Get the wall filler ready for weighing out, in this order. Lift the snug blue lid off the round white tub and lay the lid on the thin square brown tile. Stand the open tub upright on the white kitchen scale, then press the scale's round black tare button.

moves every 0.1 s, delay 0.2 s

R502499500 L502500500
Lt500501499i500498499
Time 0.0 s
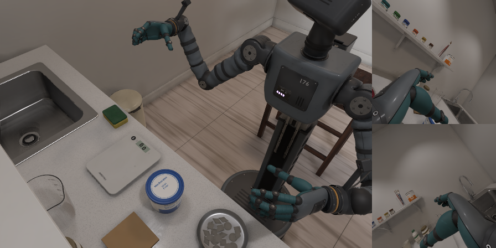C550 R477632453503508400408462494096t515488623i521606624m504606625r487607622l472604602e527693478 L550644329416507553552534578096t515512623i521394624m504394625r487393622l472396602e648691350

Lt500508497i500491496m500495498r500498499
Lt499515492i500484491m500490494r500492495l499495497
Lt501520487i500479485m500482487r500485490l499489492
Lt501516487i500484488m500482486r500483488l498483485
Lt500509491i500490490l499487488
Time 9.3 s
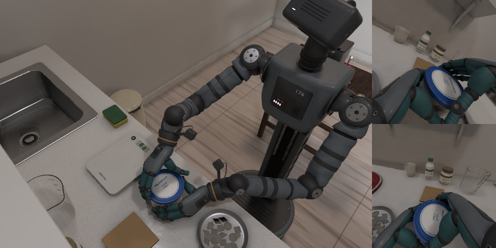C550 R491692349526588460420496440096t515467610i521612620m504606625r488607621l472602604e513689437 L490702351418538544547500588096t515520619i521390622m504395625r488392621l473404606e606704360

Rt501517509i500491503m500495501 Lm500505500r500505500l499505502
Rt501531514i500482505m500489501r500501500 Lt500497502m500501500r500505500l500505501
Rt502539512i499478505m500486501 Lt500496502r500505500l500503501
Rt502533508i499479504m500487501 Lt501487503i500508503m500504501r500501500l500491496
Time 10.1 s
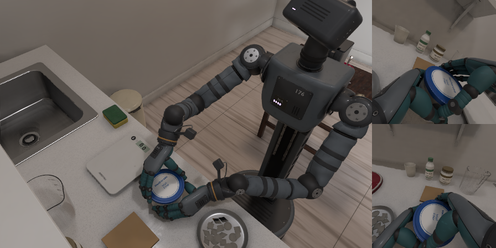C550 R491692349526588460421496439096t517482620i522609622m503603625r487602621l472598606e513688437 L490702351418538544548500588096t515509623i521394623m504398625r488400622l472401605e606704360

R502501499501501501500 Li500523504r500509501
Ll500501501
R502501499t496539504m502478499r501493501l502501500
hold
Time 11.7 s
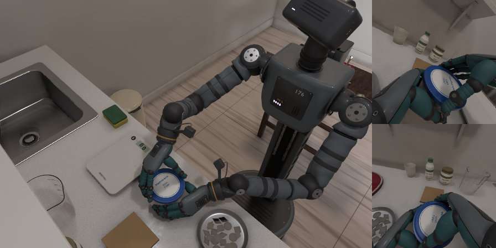C550 R490688349528588462420499440096t516485622i521602625m503599626r487598623l473594607e512686435 L490701351418536544548503588096t511508623i522395623m506397625r489399621l472401605e606704361

R504488502t505534499i501475497m500478497r499497500l499497501
Rt507541487i501468489m499470495r499497500l499498501 Lt500459500r501508501
Rt504540481i500466487m500465495r500497500 Lr501510501
Rt498487502i501503501m500491502r500502499l500495502
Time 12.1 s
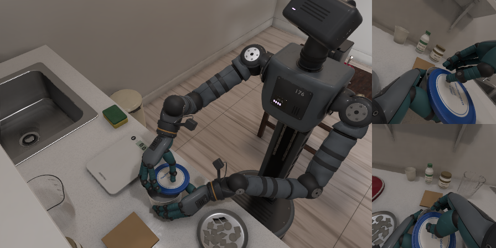C550 R491682349526588461420497440014t517537623i520563624m504570623r487593623l473593608e511683434 L490703351418538543547501588096t516508624i520395623m504398626r487400621l472401605e606704361

Rt498484507i501506504m500511503r500498499l500496501 Lt500459500r502508502
Ri501504503m499509503l500496501
Ri500499501m500497501r500496500l500496500 Li500522505r502510502
Rt500502500i500496500m500496500r500495500l499499500
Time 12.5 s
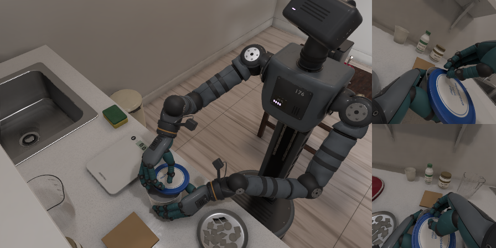C550 R491682349526588461420496440016t515532624i521562625m504564625r488591622l473587610e511683434 L490703351418538543547501588096t516508624i520395623m504398626r487400622l472401605e606704361

Ri500496500m500495500r500495500l499501499
Rt500502500i500495500m500495500r500495500l499503498
Rt500502500i500496500r500495500l499503498 Lt499459500i500524505
Ri500495500m500495500r500495500l499503498
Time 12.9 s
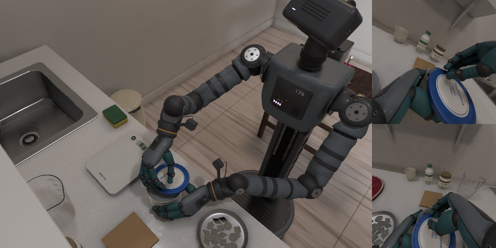C550 R491682349526588461420496440008t515534624i521557625m504557625r488585622l473583611e511683434 L490703351418538543547501588096t516508623i520393623m504398626r487400622l472401605e606704361

Rt500502500i500495500m500495500r500495500l499508498
Ri500496500r500495500 L502499500501500500500
Rt500502501r500495500
R502498500t500498501i500508500m500509500r500485500l499482502
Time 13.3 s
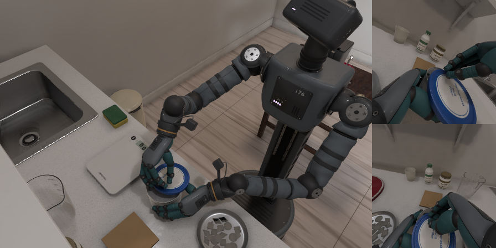C550 R491682349526588461420496440001t515536624i521552626m504551625r488579622l472588609e511683434 L490703351418538544547500588096t515508623i521394623m504398626r487400622l472401605e606704361

R502495501t500492500i500517501m500513500r500489500l501478500
R503492501500499500500t500487500i500516500m500517500r500498500l501489499
R505493503500497502500t500484500i500517500m500515500r500510500l501505498
R506495506499496504500t500483500i500517499m500517500r500515500l500512499
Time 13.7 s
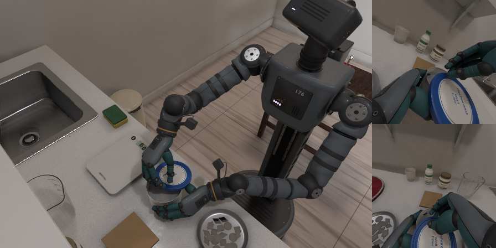C550 R491680350526588461421496439020t515529625i521565626m504563625r488568622l473570610e511682434 L490702351418538544547500588096t515508623i521394623m504398626r487400622l472401605e606704361

R506498508499494505500t500482499i500518499m500519500r500517499l500517499
R507501509500492506500t500482500i500517500m500520500r500516500l500514499
R507502508500492506500t500482500i500516500m500519500r500516500l500513497
R507501508499493506500t500483499i500514500m500517500r500514500l500511495 Lt499460500
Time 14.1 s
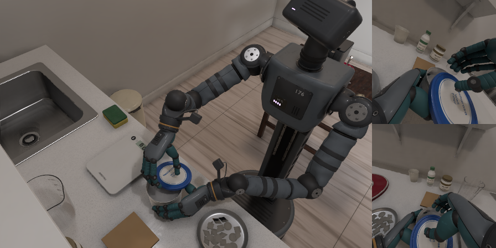C550 R493680353523590462427490432065t515507625i521587625m504587625r487588622l472590609e510684437 L490702351418538544547500588096t515508623i521394623m504398626r487400622l472401605e606704361

R506501507499494505500t500484496i500516496m500517498r500517497l500512494
R505500506500494504500t500483493i500517493m500517494r500516495l500514492
R505500505500496503500t500484492i500518490m500517491r500516493l500515490
R504500503500498502500t500488493r500511494
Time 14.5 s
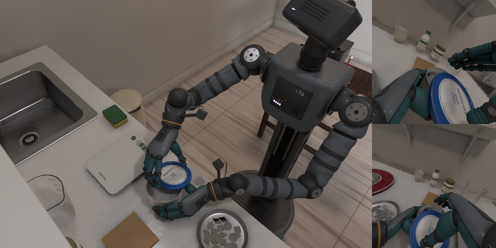C550 R494680356519591464435484426096t515485621i521608622m504610623r487609619l472605601e510685441 L490702351418538544547500588096t515508623i521394623m504398626r487400622l472401605e606704361

Rt499493496m500506496r500508495l500506495
Rt500497498l499504496
Rt500499499
hold
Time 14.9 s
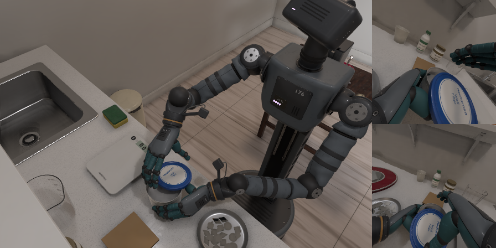C550 R495681357518591464437483424096t515473614i522621615m504621616r487622612l472616593e510686442 L490702351418538544547500588096t515508623i521394623m504398626r487400622l472401605e606704361

R502500501
R503504503497500501500
R505507506495500502500
R506510507494500503500
R506512506493500503500
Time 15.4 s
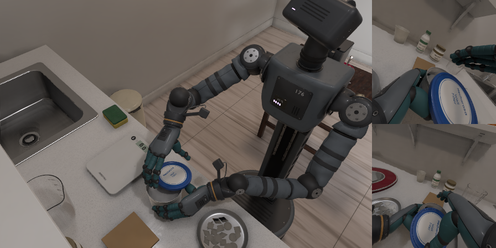C550 R496682358517590460437479425096t515473614i522621615m504621616r487622612l472615594e511688445 L490702351418538544547500588096t515508623i521394623m504398626r487400622l472401605e606704361

R503513502
R501513499
R501513497
R501511497
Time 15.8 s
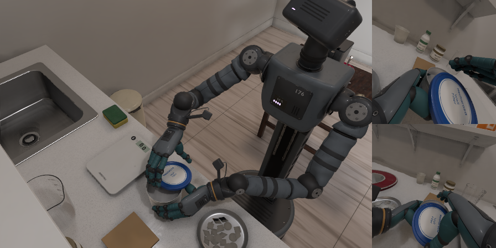C550 R496688359515588455438473427096t515473614i522621615m504621616r487622612l472615594e514694451 L490702351418538544547500588096t514508623i521394623m504398626r487400622l472401605e606704361

R501506498
hold
Lt499461500m499520500r502511502
hold
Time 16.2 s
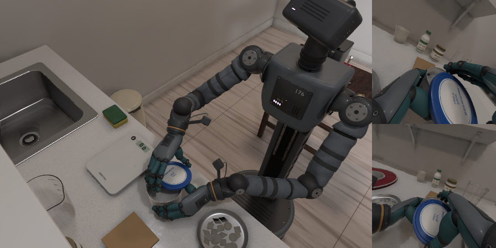C550 R496691358515588455438473427096t515473614i522621615m504621616r487622612l472615594e515695451 L490702351418538544547500588096t514508623i521394623m504398626r487400622l472401605e606704361

Rt500503502i500497502m500496502r500496503l500497503
Rt500505503i500495503m500495503r500494504l500495504
Rt500505503i500496503m500495503r500494504l500495504
Ri500496503m500496503r500494504l499494504
Rt500502501i500496503m500496503r500495503l499493505
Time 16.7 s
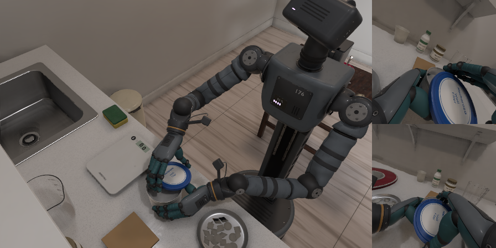C550 R496691358515588455438473427096t515477617i521616617m504617619r487617616l473609599e515695451 L490702351418538544547500588096t514508623i521394623m504398626r487400622l472401605e606704361

Rt500502501i500495503m500496503r500494503l500494504
Rt500503502i500495503m500495503r500494503l500496502
Rt500504503i500495503m500495503l500497502
Rt500499499m500495502r500496501l500501500
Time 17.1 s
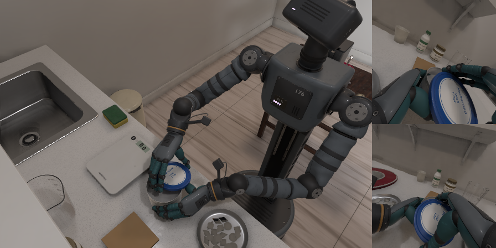C550 R496691358515588455438473427096t515479618i521611621m504612623r487609620l472601604e515695451 L490702351418538544547500588096t514508623i521394623m504398626r487400622l472401605e606704361

Ri499500500m500495502r500496501
Rt499506502i499497501m500499500l500502499
Rt499513505i500494502
Rt499519506i500490503m500498500r500498501
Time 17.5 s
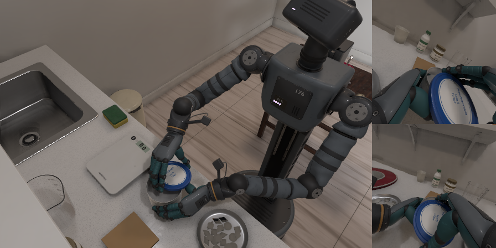C550 R496691358515588455438473427096t516479618i521611622m504607625r487605622l472601604e515695451 L490702351418538544547500588096t514508623i521394623m504398626r487400622l472401605e606704361

Rt499519505i500488504m500494501r500496501
R501498500t498515504i499486505m500492502r501494502l500499500
R502496501t497514503m501492501 Lt499462500
R502494501l500503498
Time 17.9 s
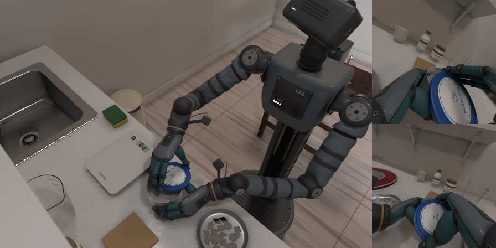C550 R496691358515588455438473427096t517484621i522612621m503610624r487607621l472602604e515695451 L490702351418538544547500588096t514508623i521394623m504398626r487400622l472401605e606704361

R502491502l500506497
R502489502t496514503r501495501
R503488502
R503487501l500498501
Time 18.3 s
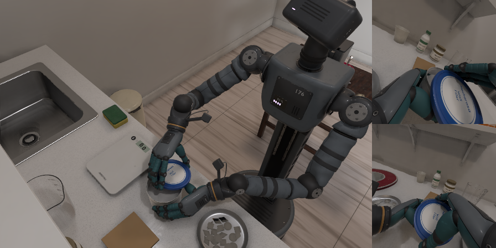C550 R496688359515588455438473427096t517484621i522612622m503610624r487607621l472606601e514694450 L490702351418538544547500588096t514508623i521394623m504398626r487400622l472401605e606704361

R502487501
R502487500
R502490500t497513503r501495501l500501499
R502494500
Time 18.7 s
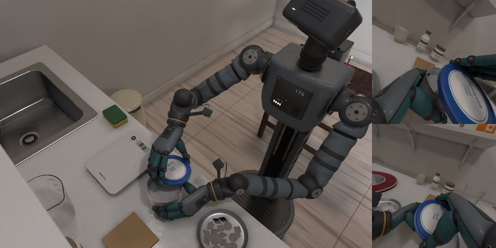C550 R497682359515588455437473427096t516484621i522612622m503610624r487608621l472604602e512691449 L490702351418538544547500588096t514508623i521394623m504398626r487400622l472401605e606704361

hold
Rr501492502l500501499
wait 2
R501499499
R497496495
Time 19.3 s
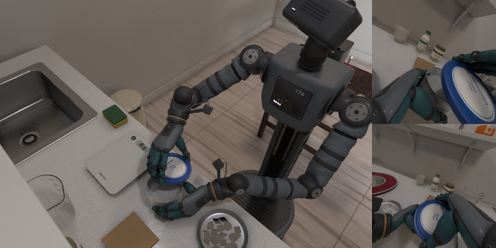C550 R497681359515588455438473427096t516484621i522612622m503610624r488607621l472606600e512690448 L490702351418538544547500588096t514508623i521394623m504398626r487400622l472401605e606704361

R493493488t497513503i498485505m502492502 L502498501
R488492480500504499500 L504494503
R483492474500508498500 L508489506
R482494471500511497500 L514488511
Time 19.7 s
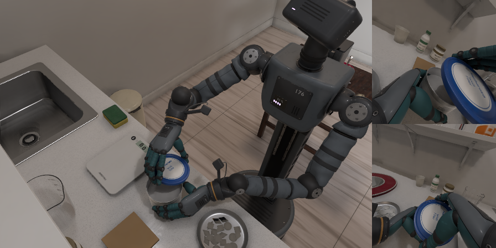C550 R494679355515588455437474427096t516483621i522611622m504610624r488607621l472606600e511688443 L490702351418538544547500588096t514508623i521394623m504398626r487400622l472401605e606704361

R482496471500515496500 L518489516e512504498
R482498472500516496500 L520490518t503463501m500521500e514503495
R482499472500516496500t497512503i497485504m502492501r501492502 L519493517e513504498
R481499472500517496500 L514497513
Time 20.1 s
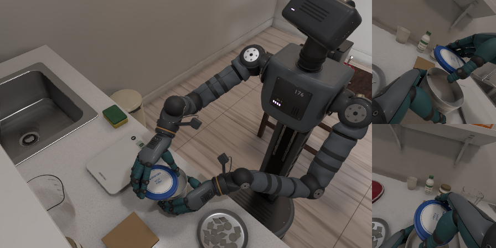C550 R485677342512588453423478440096t516483621i522611622m504609624r488606621l472606600e512681430 L496700356418538543547500588096t511508623i520394623m503397626r487399622l472401605e611707361

R481500471500517496500 L509501508
R481504471500516496500 L505502504t504463501i501523504
R482510472501515497500 L503503502
R487523480500510499500 L502501501
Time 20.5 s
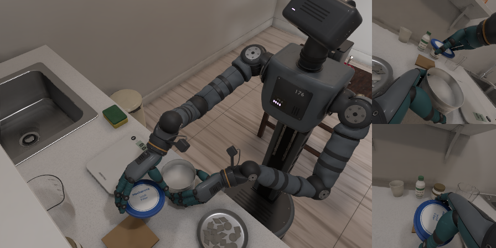C550 R476678329507587452410485460096t516482621i521610622m504609624r488606621l472606600e517671416 L501701361418538543547500588096t512508623i520394623m503398626r487399622l472401605e615709363

R492535488500505500500
R495541493 Lt504462501i501521504m499521500
R497539495
R499532498
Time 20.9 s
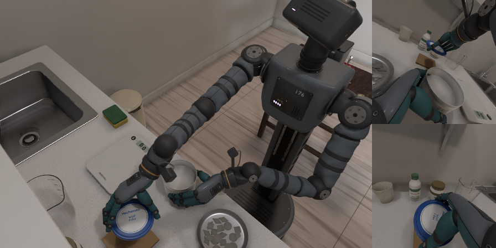C550 R470689320503588453405488471096t516482621i521610622m504609624r488606621l472606600e521668409 L501702361418537544547500588096t513508623i520395623m503398626r487400622l472401605e615710363

R499522499
R501515500
R502511501
R502510502
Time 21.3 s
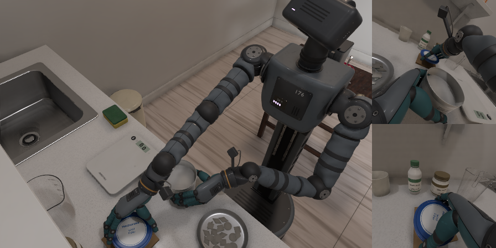C550 R468702318503588452405488471096t516482621i521610622m504609624r488606621l472606600e524669408 L501702361418537544547500588096t514508623i520395623m503398626r487400622l472401605e615710363

R502509503
R503505503
hold
Ri498488504r500493502
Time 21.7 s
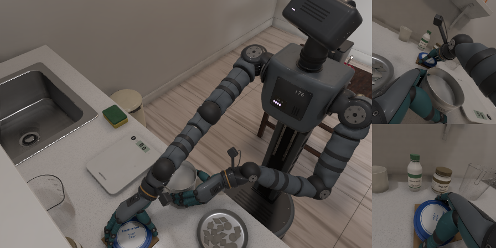C550 R468707317503588452405488471096t516482620i521610622m504609624r488605621l472606600e525668407 L501702361418537544547500588096t514508623i520395623m503398626r487400622l472401605e615710363

hold
Rt498510503i499491503m502495501r500494502 L501500500t502472503i501516504m500516501r501508501
Rt499503501i499496501m501498500r500498500 Lt501491502i500505502m500505501r500503501
Rt500499500i500500499m500501500r500501500 Lt501500500i500499500m500499500r500499500
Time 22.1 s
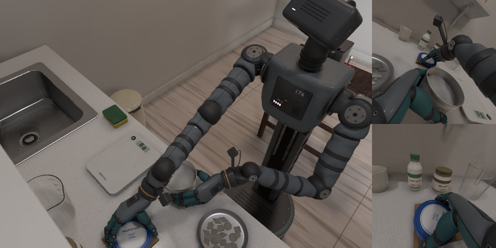C550 R468707317503588452405488471096t516482620i522610622m504609624r487606621l472606600e525668406 L501702361418537544547500588096t514509623i520395623m503398626r487400622l472401605e615710363

Rt500499499i500501499m500501499l500502499 Lt501500500i500499499m500499500r500498500l500499499
Rt499499499i500501499m500502499r500502500l500503498 Lt501500500i500500499m500498500r500498500l500498499
Rt499499498i500502499m500502498r500502499l500503498 Lt501501500i500499499m500498499r500498500l500497499
Rt499496497i499505497m500506496r500506497l500505496 Lt501505499i501494496m500494497r501493498l500494496
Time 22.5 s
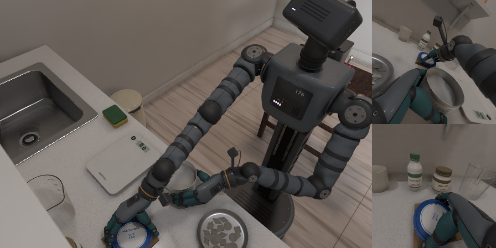C550 R468707317503588452405488471096t517479619i522612621m504611623r487608621l472608599e525668406 L501702361418537544547500588096t513511623i520393622m503395626r486398622l472399604e615710363

Rt502490493i499509493m500511492r501514491l500509492 Lt501514494i501486492m500489494r501488495l500492494
Rt499491493r501511492l500508494 L501501501t501518489i501482488m501485491r501483490l499486490
Rt498497497r500508494l500504497 Lt501514490i501485490m501487492r500489493
Ri500502499l500502499 Lt504505496i500493495r500491494l499492493
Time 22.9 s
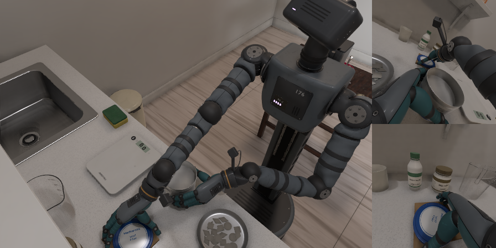C550 R468707317503588452405488471096t517470613i521620615m504621616r488620613l472617592e525668406 L501702361418537544547500588096t514525617i521379614m503384620r487385617l473392599e615710363

Lt500500499i500500499l499495495
Rt500501501 Li500503502l499496496
Li500504503m500500499
Li500504503
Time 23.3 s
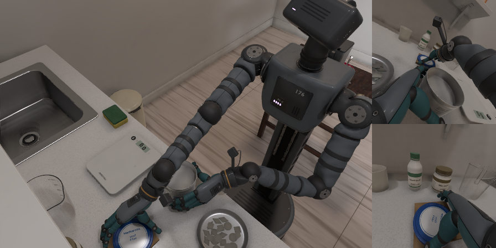C550 R468707317503588452405488472096t515471613i521622614m504623615r488623611l472618592e525668406 L501702361418537544547500588096t515530612i521374610m504376615r487376611l472384593e615710363

hold
Li500501501
Ll500498498
hold
hold
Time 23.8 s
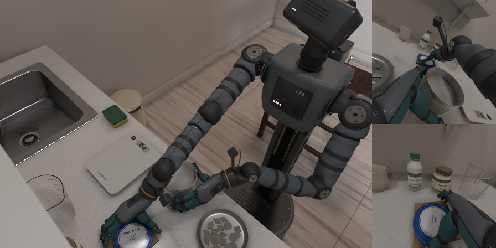C550 R468707317503588452405488472096t515472614i521622614m504623615r487623611l472618592e525668406 L501702361418537544547500588096t515530612i521377613m504376614r487376611l471382591e615710363

hold
R503492504t500496497i500504497m500504497r500504497l499504495 L507495497
R504483504 L514490493
R505473505t500497497 L523484488
R506464507e491495506 L530479484
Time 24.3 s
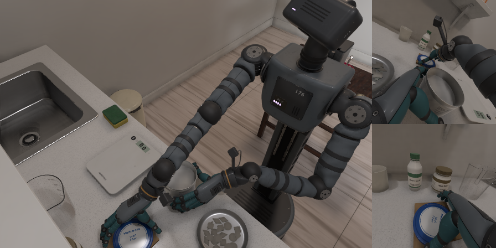C550 R468705318503588452405488472096t515469612i521624612m504625613r487625610l471619591e524669407 L503701360418537544547500588096t515530612i521377613m504376614r487376611l471381590e618709362

R507457509l499503497 L536476481499499499500
R508454510499500500500 L539475480499497497500e525487476
R510456514499500499500 L540477479499495494500e523484476
R512461520498500498500 L540478477498493492500
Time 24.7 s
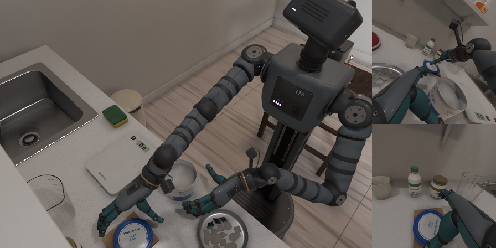C550 R470689320502588452405487472096t515467610i521626611m504627612r487627608l471621589e520668411 L517692352418539542546500589096t515530612i521377613m504376614r487376611l471381590e629706353

R515474528495500497500 L538480478497492492500
R518489536493500496500e487526530 L536481480497493492500
R520497541492499495500e488529535 L536481479498493492500
R521500543492499494500 L538480478498492492500
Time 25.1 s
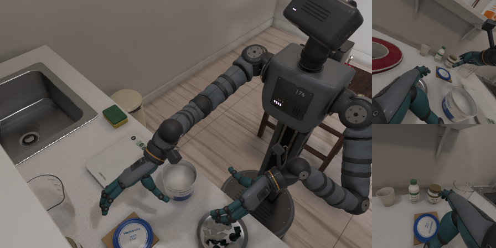C550 R476674330505585447404489473096t515467610i521626611m504627612r487627608l470622587e515674420 L534683342419549532535498593096t515530612i521377613m504376614r487376611l471381590e638698345

R522501544492500494500 L540479477497491491500
R523500545491500494500 L540479476497491491500
R522500545491499494500 L540479475498492491500
R522501544491499494500 L540479476498492491500e522471489
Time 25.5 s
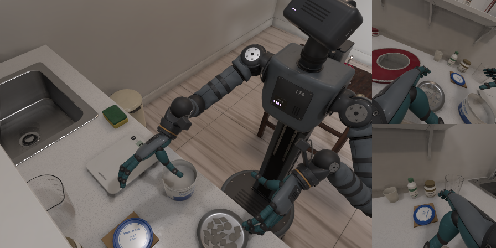C550 R485673348511577437404492475096t515467610i521626611m504627612r487627608l470622587e513687436 L552675332423560520523498597096t515530612i521377613m504376614r487376611l471381590e647688338

R522503543492500493500 L537480478497492492500
R522506542492500494500 L534482480497493492500
R516515533493499495500 L527486484498494494500
R509526519496499497500 L519490489499496496500
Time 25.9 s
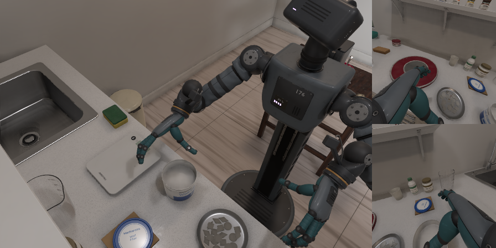C550 R495674367517566427403497475096t515467610i521626611m504627612r487627608l470622587e517698452 L569666321429570508511499599096t515530612i521377613m504376614r487376611l471381590e656677335

R503528508 L510495495500498497500
R501521503
R500512501 L501500500
R500504501
